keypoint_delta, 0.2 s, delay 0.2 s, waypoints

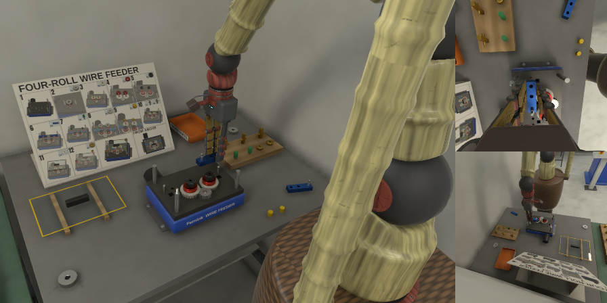R 16 589 844, 0 100 -1, 57 -1 -82, 21. Base. Camera 726, 5 57 82, 100 -8 0

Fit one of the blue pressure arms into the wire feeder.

R501522499503500494493500510 B501500500
